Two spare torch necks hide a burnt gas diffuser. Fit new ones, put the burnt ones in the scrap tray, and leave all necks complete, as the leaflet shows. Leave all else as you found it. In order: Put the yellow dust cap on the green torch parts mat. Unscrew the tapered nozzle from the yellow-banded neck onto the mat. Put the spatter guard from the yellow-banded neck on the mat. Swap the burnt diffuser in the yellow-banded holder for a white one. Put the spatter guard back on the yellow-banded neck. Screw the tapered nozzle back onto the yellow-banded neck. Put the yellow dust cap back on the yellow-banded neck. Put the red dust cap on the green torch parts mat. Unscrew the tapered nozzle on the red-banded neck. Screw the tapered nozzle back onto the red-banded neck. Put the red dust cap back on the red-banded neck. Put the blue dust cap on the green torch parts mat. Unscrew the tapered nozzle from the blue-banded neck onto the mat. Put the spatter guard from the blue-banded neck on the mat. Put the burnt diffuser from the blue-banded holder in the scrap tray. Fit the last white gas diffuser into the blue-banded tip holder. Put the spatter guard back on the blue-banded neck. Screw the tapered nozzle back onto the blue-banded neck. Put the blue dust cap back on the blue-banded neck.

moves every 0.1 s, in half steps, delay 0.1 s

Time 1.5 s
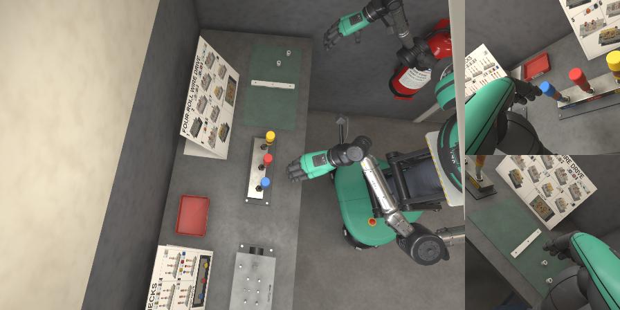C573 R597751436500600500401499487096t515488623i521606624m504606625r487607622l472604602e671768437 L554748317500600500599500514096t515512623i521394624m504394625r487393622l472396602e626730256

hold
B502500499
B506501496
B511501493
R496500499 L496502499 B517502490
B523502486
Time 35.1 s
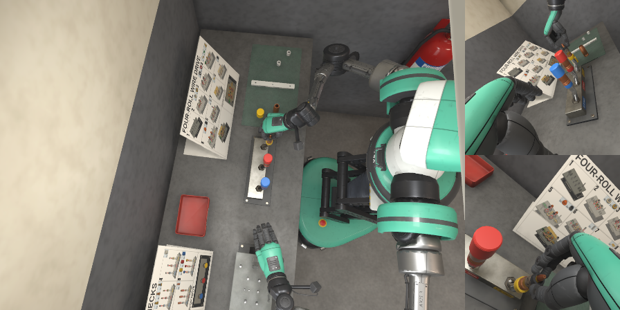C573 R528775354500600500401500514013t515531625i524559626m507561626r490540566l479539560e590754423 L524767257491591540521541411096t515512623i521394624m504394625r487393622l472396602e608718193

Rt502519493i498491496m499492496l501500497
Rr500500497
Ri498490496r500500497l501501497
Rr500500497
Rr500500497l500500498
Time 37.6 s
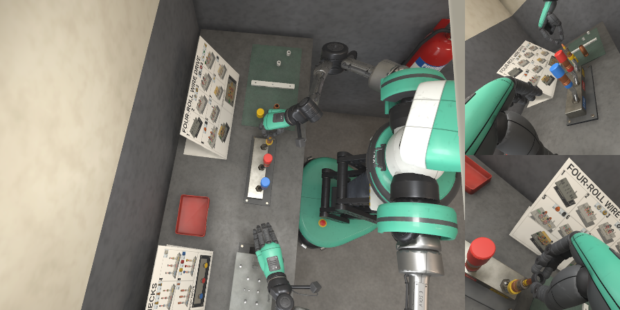C573 R528766354500600500401500514010t515534624i525558625m506560625r490543556l478542551e587751422 L524767257491591540521541411096t515512623i521394624m504394625r487393622l472396602e608718193

R501498515
R501498530
R503498542
R503498548
R504496557
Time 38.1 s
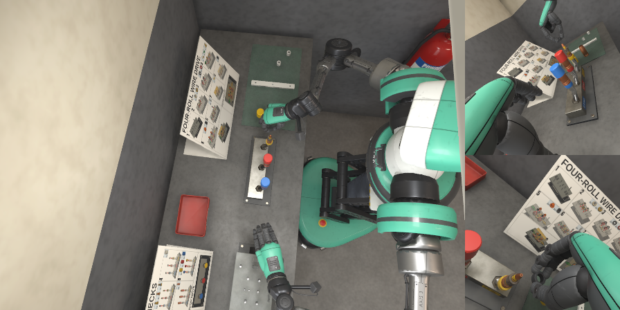C573 R528766362500600500401500514010t515534624i525558625m506560625r490543556l478542551e592750427 L524767257491591540521541411096t515512623i521394624m504394625r487393622l472396602e608718193

R506496564
R505496572
R502496580
R502502586t503516495i497488496r499500500
R503508589e576468543
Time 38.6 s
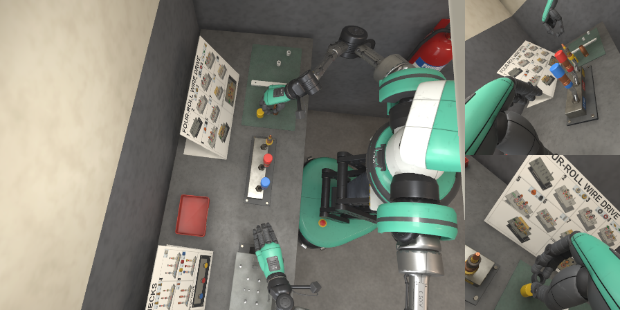C573 R529765379500600500401500513010t515534624i525558625m506560625r490543556l478542551e603747436 L524767257491591540521541411096t515512623i521394624m504394625r487393622l472396602e608718193

R505518589
R505526588
R503536582
R501546575
R501558566
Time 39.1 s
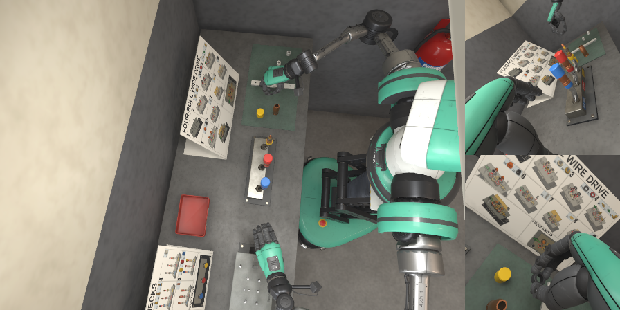C573 R530774403500600500401500513010t515534624i525558625m506559624r490543556l478542551e626737446 L524767257491591540521541411096t515512623i521394624m504394625r487393622l472396602e608718193

R503568561
R503574555
R504578546
R502578535
R502574524
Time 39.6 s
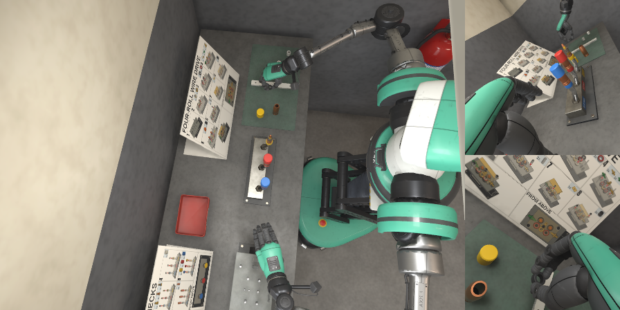C573 R530791416500600500401500513010t515534624i525558625m506559624r490543556l478542551e632734447 L524767257491591540521541411096t515512623i521394624m504394625r487393622l472396602e608718193

R501568513
R500562504
R500556500
R500548500
R500540500
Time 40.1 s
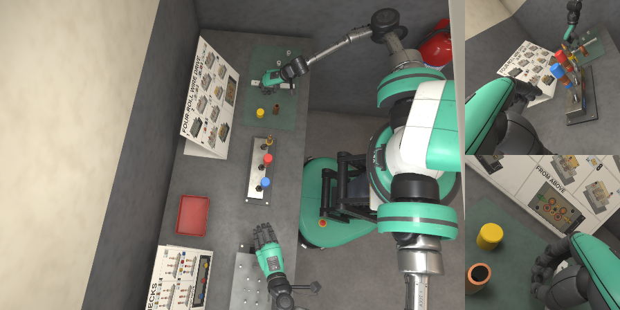C573 R531808418500600500401500513010t515534624i525558625m506559624r490543556l478542551e632739446 L524767257491591540521541411096t515512623i521394624m504394625r487393622l472396602e608718193

R499530502
R500522500t504517494i497488495
R500516500
R500508500
hold
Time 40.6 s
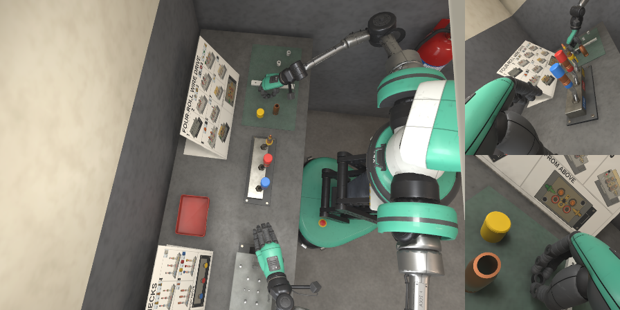C573 R530815419500600500401500514010t515533624i525557625m506559624r490543556l478542551e631743446 L524767257491591540521541411096t515512623i521394624m504394625r487393622l472396602e608718193

hold
Rt502509498i498494498m500497499
Rt499500500i500499500m500499500
Rt500499500i500501500m500501500
Rt500499500i500501500m500502500
Rt500499500i500502500m500503500
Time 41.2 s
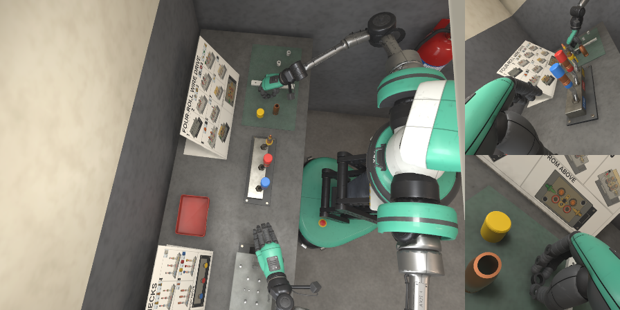C573 R530815418500600500401500514013t515531625i525559626m506560625r490543556l478542551e631743446 L524767257491591540521541411096t515512623i521394624m504394625r487393622l472396602e608718193

Rt500498500i500503500m500503500
Rt501491499i500511499m500509500r500499504l500499503
Rt501486499i499515499m500513500
Rt500490500i499512500m500510501r500498507l501498506
Rl500499503
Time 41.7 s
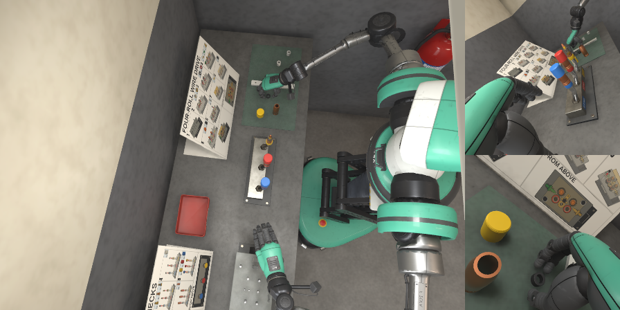C573 R530815419500600500401500514035t515521624i524571625m506572625r490542559l478540553e631743446 L524767257491591540521541411096t515512623i521394624m504394625r487393622l472396602e608718193

Rm501501500r500501503
Rr500500502l500500502
Ri500499500r500500502
hold
Rl501500502
Rr500499501
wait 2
Li501500500r500508501l500501501
Li502500500m501500500r500538496l502520507
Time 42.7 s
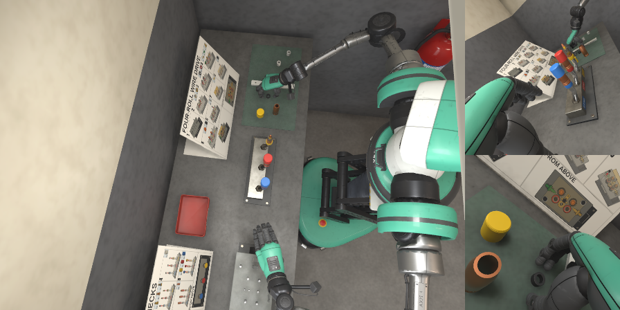C573 R530815419500600500401500514040t515519624i524574625m507574625r490540566l479539559e631743446 L524767257491591540521541411096t515512623i521394624m504394625r487393622l472396602e608718193

Li502500500m502500500r502563471l505552498
Lr502554450l507563471
Lr502527451l505542452
Lr501505472
Ll500500482
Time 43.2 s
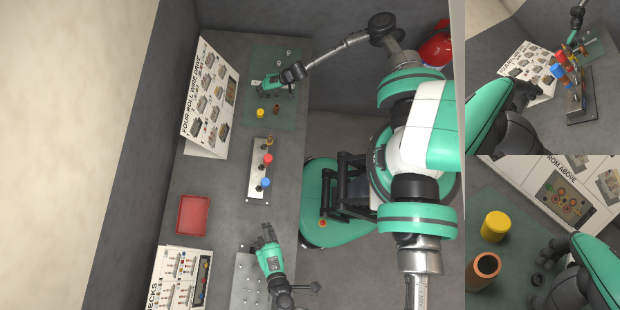C573 R530815419500600500401500514040t515519624i524574625m507574625r490540566l479539559e631743446 L524767257491591540521541411096t515512623i523394624m506394625r490460576l479462579e608718193

hold
R502492501 L501496509498498499500t500495501i501509501m500506500r500500499l501500498
R501478503 L500490522496494499500t500489501i501514501m500511500
R502464505 L502484535497490497500t500489501i500514501m500512500
R503456508 L504478546495486496500t500487500i500511500m500512500
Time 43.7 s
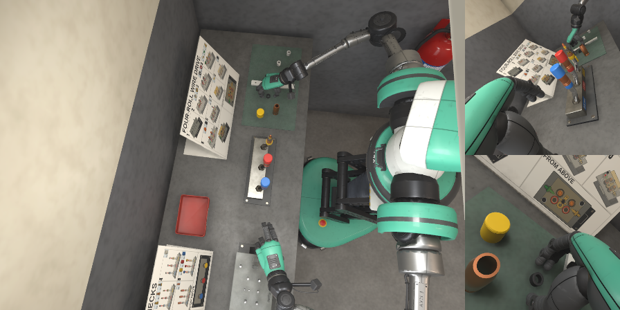C573 R531812419500600500401500514040t515519624i524574625m507574625r490540566l479539559e632741446 L524766260491592538523539411086t515505624i524406626m506402625r490460567l479461560e608717193

R507454520 L503474555493484495500t500488500i500512500m500512500
R514460537 L501472565491482495500t500487500i500511500m500512500
R519470552 L502472574491480495500t500487500i500510500m500512500
R519484563 L505472579492478493500t500490500i500505500m500506500
R522494572 L503476582492476493500t500497500i500504500m500505500e451618516
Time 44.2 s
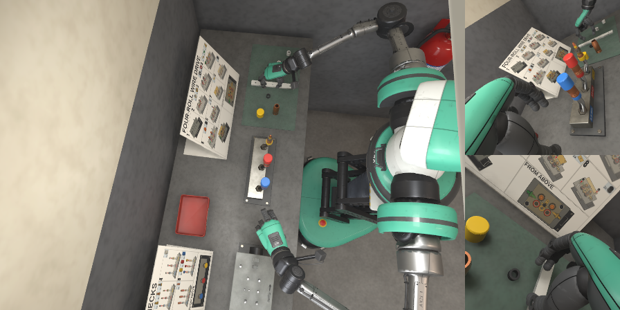C573 R533803426500600500401500514040t515519624i524574625m507574625r490540566l479539559e636732448 L524760274490595531537532413053t515488624i524421626m506418625r490460566l479461560e607719194

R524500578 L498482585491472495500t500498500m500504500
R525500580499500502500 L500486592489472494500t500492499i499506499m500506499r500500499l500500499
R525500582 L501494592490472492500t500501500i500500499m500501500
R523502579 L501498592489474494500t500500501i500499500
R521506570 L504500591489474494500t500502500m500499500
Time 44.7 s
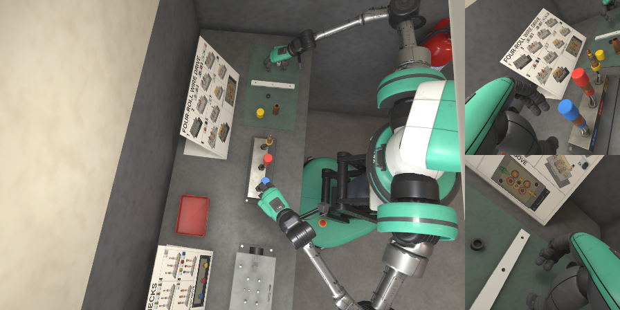C573 R539802446499600500401499513040t515519624i524574625m507574625r490540566l479539559e642721448 L525756296491598520558522422038t515479624i523428625m506426625r490460566l479461559e588744203

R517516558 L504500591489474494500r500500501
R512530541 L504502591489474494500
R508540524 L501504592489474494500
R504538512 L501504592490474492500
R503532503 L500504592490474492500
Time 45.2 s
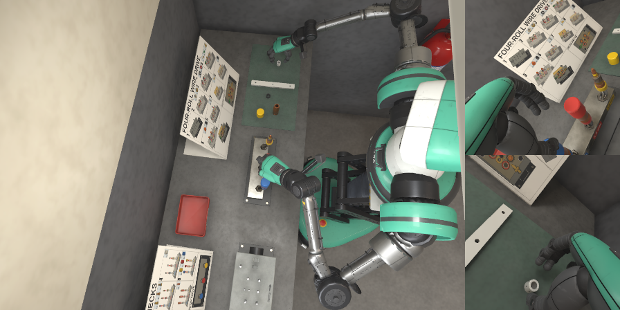C573 R543808460499600500401499514040t515519624i524574625m507574625r490540566l479539559e642722448 L526757320494599509576510436041t515481624i524425625m506425625r490460566l479461559e565751227

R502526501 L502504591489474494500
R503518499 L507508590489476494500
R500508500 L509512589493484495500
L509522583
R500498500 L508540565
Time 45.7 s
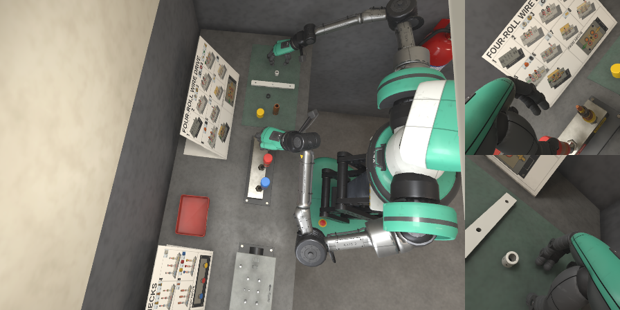C573 R544814460499600500401499513040t515519624i524574625m507574625r490540566l479539559e641725448 L527759346500600499589499454041t515481624i524425625m506425625r490460566l479461559e553748260

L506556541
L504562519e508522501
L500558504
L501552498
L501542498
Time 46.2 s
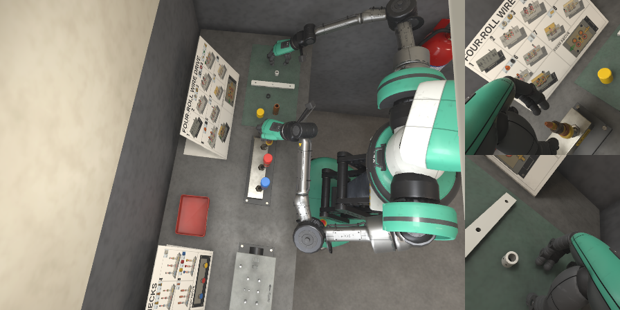C573 R544814460499600500401499514040t515519624i524574625m507574625r490540566l479539559e641725448 L528773354500600499589500453041t515481624i524425625m506425625r490460566l479461559e555754261

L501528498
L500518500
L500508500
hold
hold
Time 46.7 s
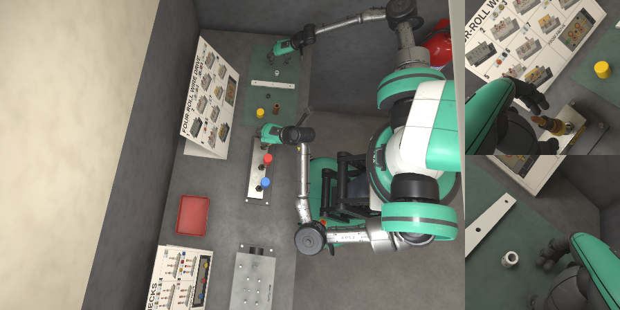C573 R544814460499600500401499514040t515519624i524574625m507574625r490540566l479539559e641725448 L528779354500600500588500453041t515481624i524425625m506425625r490460566l479461559e556756260

R500500496
R499500491 L497500501
R499500487
R497500484 L499498502
R494500481
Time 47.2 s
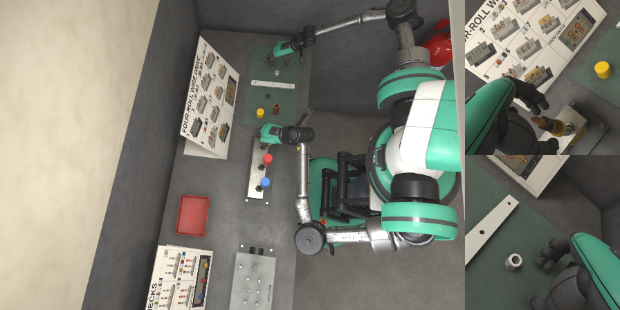C573 R543814458499600500401499513040t515519624i524574625m507574625r490540566l479539559e641725448 L528779354500600500588500453041t515481624i524425625m506425625r490460566l479461559e556756260

R494498476
R495498474
R497498475
R496500477
R497500480501500498500
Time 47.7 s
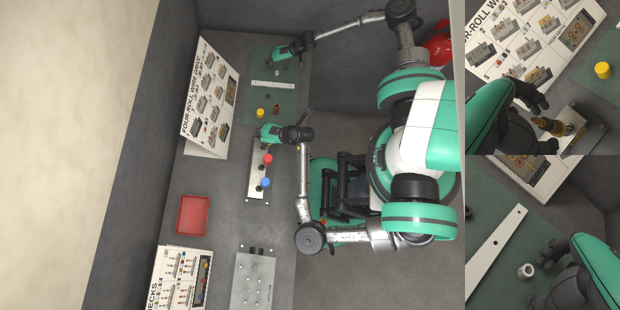C573 R542814452499600500401499514040t515519624i524574625m507574625r490540566l479539559e641725448 L528779354500600500588500453041t515481624i524425625m506425625r490460566l479461559e556756261

R498500482
R497500484
R497500486
R497500490
hold
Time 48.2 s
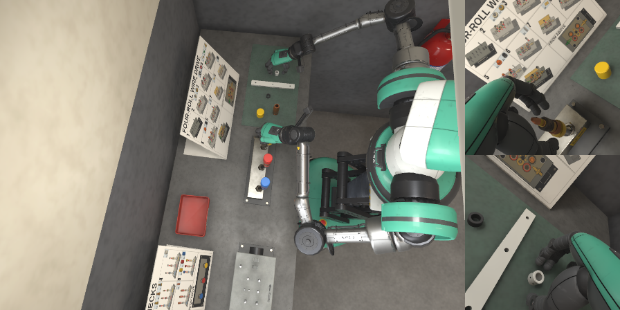C573 R541814448500600500401500514040t515519624i524574625m507574625r490540566l479539559e640726448 L528779354500600500588500453041t515481624i524425625m506425625r490460566l479461559e556756261

R501500498
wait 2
Rt500503500i500497500m500498500 Lt500498500i500503500m500502500
Rt500505500i500495500m500495500 Lt500496500i500505500m500504500
Rt500505500i500495500 Li500505500
Rt500505500i500495500m500495500 Lt500496500i500505500m500504500
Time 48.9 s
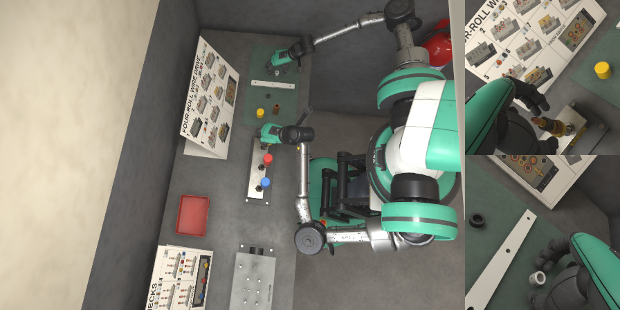C573 R541814448500600500401500514034t515522625i524570625m507571625r490540566l479539559e640727448 L528779354500600500588500453036t515479624i524428625m506427625r490460566l479461559e556756261

Rt500505500i500495500m500495500 Lt500497500i500505500m500504500
Rt500505500i500495500 Lt500497500i500505500m501504500
Rt500505500i500495500m500495500 Lt500497500i500505500m501504500
Rt500505500i500495500m500495500 Lt500497500i500505500m500504500
Rt500505500i500495500 Lt500497500i500505500m500504500
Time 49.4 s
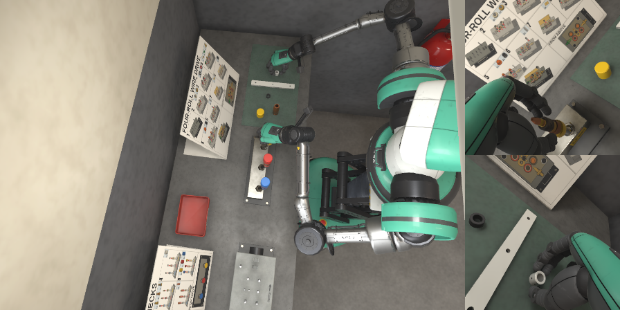C573 R541814448500600500401500514019t515529625i524563625m507564625r490540566l479539559e640727448 L528779354500600500588500453025t515475624i524436626m507433625r490460566l479461559e556756261

Rt500505500i500495500m500495500 Lt500496500i500505500m500504500
Rt500501500i500498500m500495500 Li500506500m500504500
Ri500500499m500495500 Lt499496500i500506500m500504500
Rt501509497i499495498m499498498 Lt499496500i500501499m500504500
Rt501517495i498492498m499497498r500500497l500500497 Lt500496500i500500499m500499500
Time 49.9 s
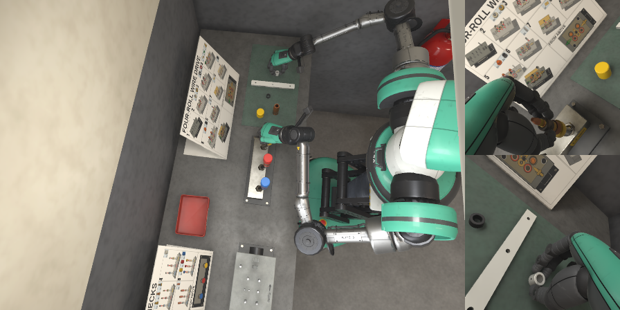C573 R541814448500600500401500514013t515531625i524560625m507558625r490540566l479539559e640726448 L528779354500600500588500453013t515469624i524443626m507439625r490460566l479461559e556756261

Rt501514496i499493499 Lt501500500i500503499m500501500
Rt501513496i499492498m500495498r500500497 Lt501493498i499507499m500504498r500500499
Rt501513496i498491497m500494497r500500497l501501498 Lt501486495i498511497m499509496r500500497l501499498
Rt501514496l501501498 Lt501481494i497512496m499510496
Rt501514495r500500497l501501498 Lr500500497l501500497
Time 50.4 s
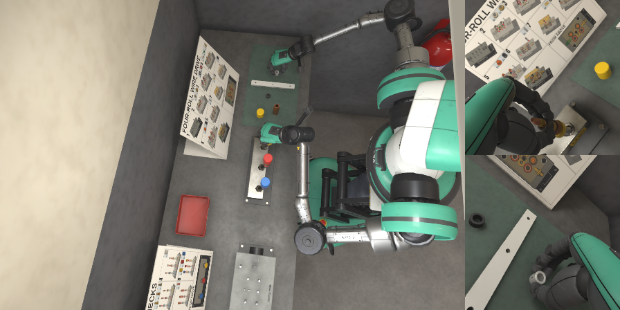C573 R541814448500600500401500514010t515534624i524559626m506559625r490540562l479540556e640726448 L528779354500600500588500453010t516467624i524445625m506440625r490460565l479461558e556756261

Rt501515495r500501497l500500498 Lt501485495i498508497m500508497r500500497l500500498
Rl500500498 Lt501484494i498509496m500509496r500500497l500500498
Ri499491497r500501497l500500498 L499500497t501483494i498510496m500510496r500500497l500500498
Rt501516494m500494497l500501498 Lr500500497l500499498
Ri498490496r500501498 Ll500499498
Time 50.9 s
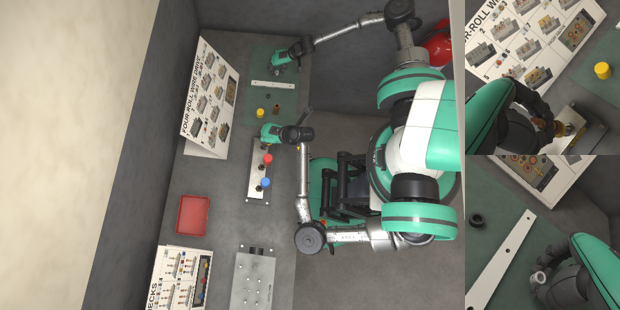C573 R541814448500600500401500514010t515534624i524559626m506559625r490541557l479541552e640726448 L528779354500600500588500453009t516466624i524445625m507440625r490460560l479460554e556756261

Rm500493497 L499498497r500499497l500499498
Rt502516495r500501499l500501499 L499496497
Rr500501499
L499496497r500499499l500499499
Rt502518494r500501499
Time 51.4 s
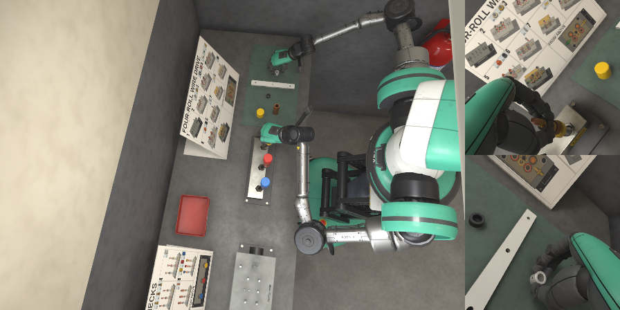C573 R541814448500600500401500514010t514534624i524559625m506559624r490542556l478542551e640727448 L528779354500600500588500453009t516466624i524445625m507440625r490459557l478459552e556756261

hold
Lr499499499
Rt502519493i498490496m500492497
Ri498489496 L499496497
L499492497
L499488497
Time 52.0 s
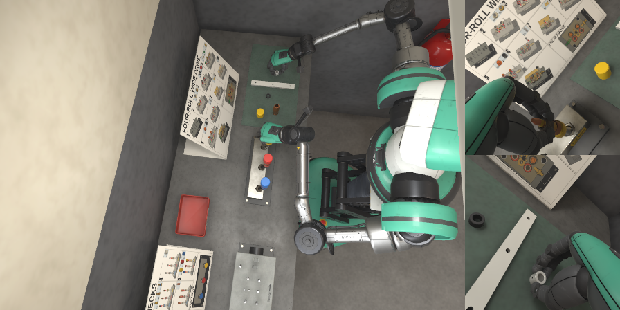C573 R541814448500600500401500514010t514534624i524559625m507559625r490543555l478542551e640727448 L528779354500600500588500453009t516466624i524445625m507440625r490458556l478458551e556756261

L499486497
L498484499
L498482499
L498480499
L498478499
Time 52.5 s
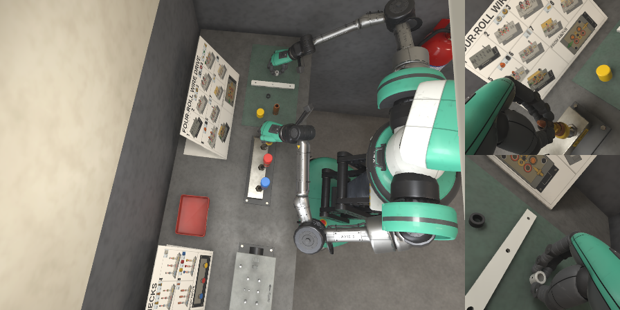C573 R541814448500600500401500514010t514534624i524559625m507559625r490543555l478542551e640727448 L527775354500600500588500453009t516467624i524446625m507440625r490458556l478458551e555754262

L498476499
L499476497
L501474498
L500474500
L500476500
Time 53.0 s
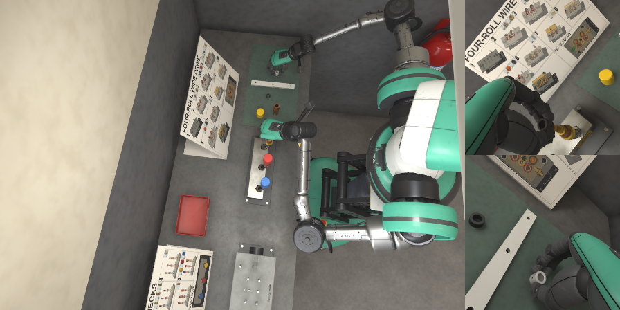C573 R541814448500600500401500514010t514534624i524559625m507559625r490543555l478542551e640727448 L527769354500600500589500453008t515466624i524446625m507440625r490458556l478458551e554752262

Rt503519494m499491496 L500478500
L502482501
L502488501
hold
hold
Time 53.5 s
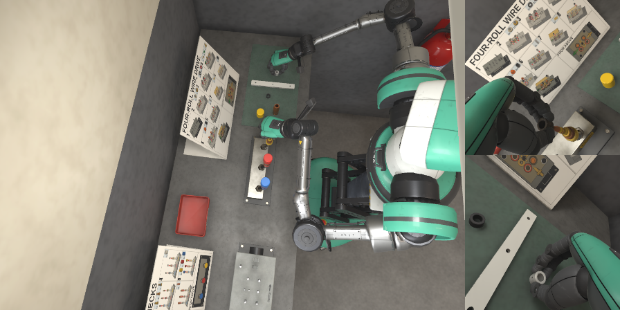C573 R541814448500600500401500514009t515534624i524559625m506559625r490543555l478542551e640727448 L527765354500600500588500453008t515466624i524446625m507440625r490458556l478458551e553750264

hold
R500492500 L498488493500498500500
R500484500 L497476484
R499476497 L491470473e494482481
R499472497 L483474466500498500500
R500466500 L471482457
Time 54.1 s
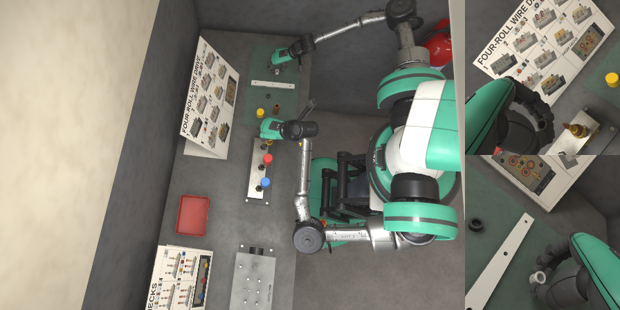C573 R541810448500600500401500514009t515534624i524559625m506559625r490543555l478542551e641724448 L525760349500600500589500455008t515466624i524446625m507440625r490458556l478458551e552747260

R501462503 L459490450500498500500
R502456501 L451498443500496500500
R501450498 L448500440
R500442494e514480497 L448500440500498500500
R499438491498500499500 L447500443500496500500
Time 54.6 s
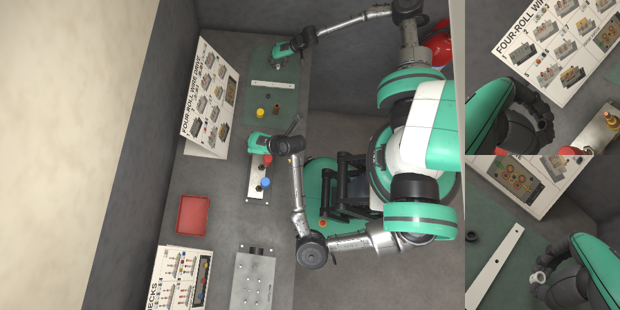C573 R541799448500600500401499514009t515534624i524559625m506559625r490543555l478542551e643719448 L514759336500600500590500457008t515466624i524446625m507440625r490458556l478458551e554747251

R497436484 L445502443
R495436474 L443502442500496500500e512490464
R494436459 L441508441
R494438447 L440512443499496502500
R492448435 L441518448
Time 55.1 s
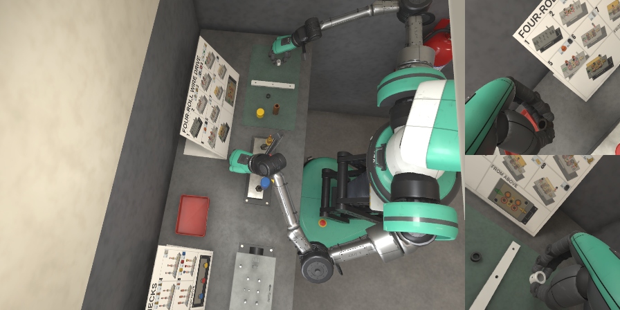C573 R540781439500600500401500514009t515534624i524559625m506559625r490543555l478542551e646714447 L498760320500600500592500460008t515466624i524446625m507440625r490458556l478458551e557746241

R489452427 L437518453500496500500
R487460422 L436522454500496500500
R484464419 L436526454i498508497m499510495r500499499l500500499
R483466415 L436530459499498502500
R486466413 L435534463499496502500
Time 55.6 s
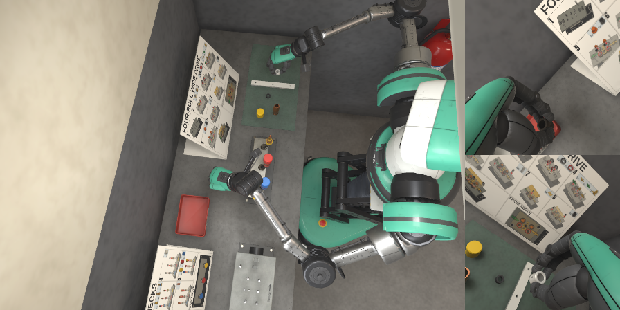C573 R537771421500600500401500514009t515534624i524559625m506559625r490543555l478542551e642719448 L482766309500600499592499462008t515466624i524446625m506440625r490458556l478458551e557746239

R485466415 L435534463501496503500
R485468415 L436534461501496503500
R486472411500500500500e417564482 L438534460500496500500
R489476410 L440536460500496500500
R489480410 L439538462
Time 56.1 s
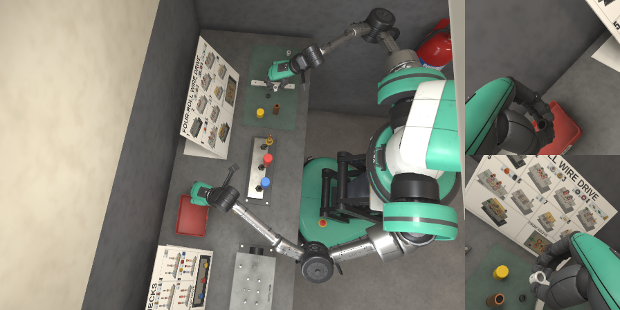C573 R533763395499600500401500514009t515534624i524559625m506559625r490543555l478542551e620740445 L464776297501600500594499465008t515466624i524447625m506440625r490457555l478458551e555746243

R488486414t501518493m500492496 L440540467499496502500
R490492419 L447550469
R490494424 L458558476499496502500
R491496428 L470566482
R491498433 L483570489501496503500
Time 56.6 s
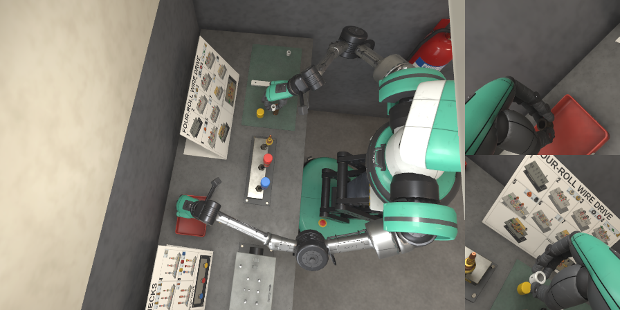C573 R530760376500600500401500514009t515534624i524559625m506559625r490543555l478542551e603747436 L452789290501600500595499468008t515466624i524447625m506440625r490457555l478458551e553745251

R491500439 L493570495
R493500446 L498566499499498502500
R494500453 L501558503499498502500
R497502458 L501550503499498502500
R497502463 L499542502
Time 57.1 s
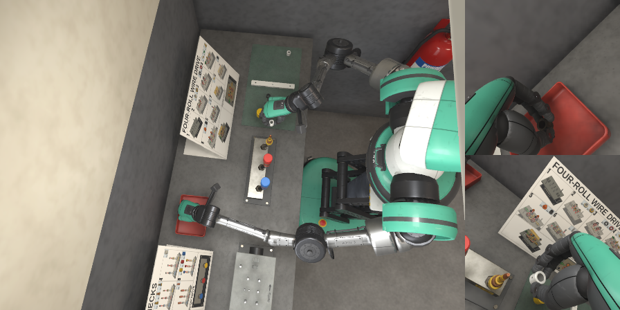C573 R528760361500600500401500514009t515534624i524559625m507559625r490543555l478542551e591750426 L450806289500600500595500470008t515466624i524447625m506440625r490457555l478458551e554750256

R496502466 L499536502500498500500
R495502473 L499526502
R497500480 L499518502
R500498489 L500508500
hold
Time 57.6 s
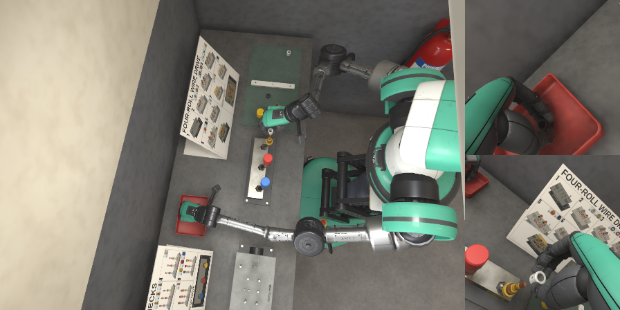C573 R527761354500600500401500514009t515534624i524559625m507559625r490543555l478542551e585751420 L450814289500600500596500471008t515466624i524447625m506440625r490457555l478458551e554751261

hold
hold
R500500500 Lt500491498i499503499m500505498
Lt500499500i500501500m500501500
Lt500501500i500499500m500499500
Lt500501500i500498500m500498500
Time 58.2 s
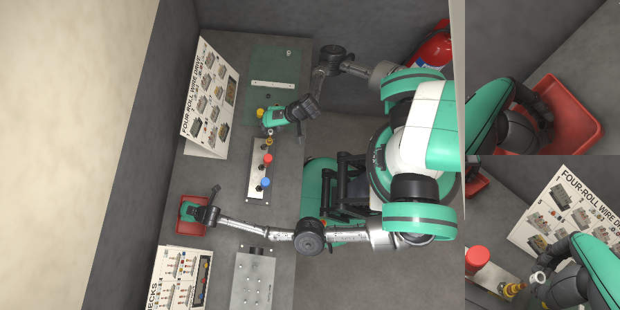C573 R527761354500600500401500514009t515534624i524559625m507559625r490543555l478542551e585751420 L450814289500600500596500471010t515468624i524446625m506440625r490457555l478458551e554751261

Lt500501499m500498499
Lt500502500i500497500m500497500
Lt500508500i500487500m500492500r500501504l501501503
Lt500512500i500483500m500489500
Lt500508500m500492500r500502507l501502506
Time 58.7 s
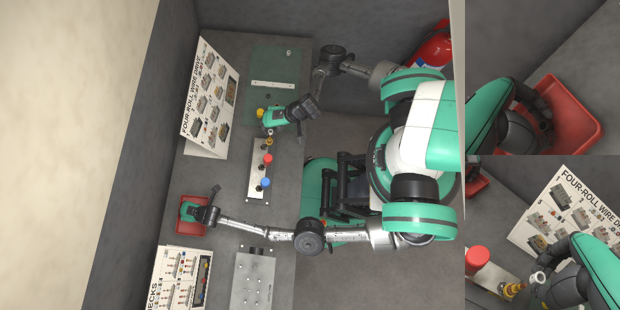C573 R527761354500600500401500514009t515534624i524559625m507559625r490543555l478542551e585751420 L450814289500600500596500471023t515473624i524438625m506433625r490458557l478459552e554751261

Lt500504500r500501504l500501503
Lm500499500r500500502
Lr500500502l500500502
hold
Lr500500502
Lr500500502l500500502
Lr500500502
Ll501500501
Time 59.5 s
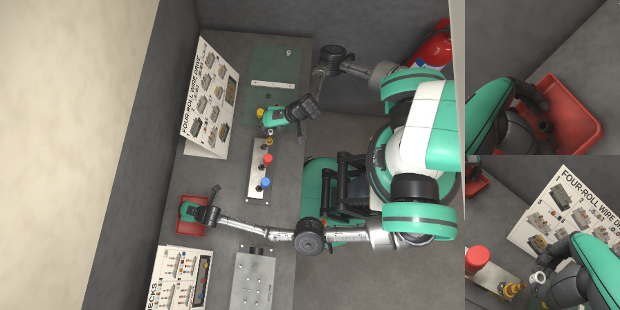C573 R527761354500600500401500514009t515534624i524559625m507559625r490543555l478542551e585751420 L450814289500600500596500471037t515480624i524427625m506427625r490459565l478461559e554751261

L500494500
L500484500
L500470500
L502462501
L502452501e498486476
L502444501
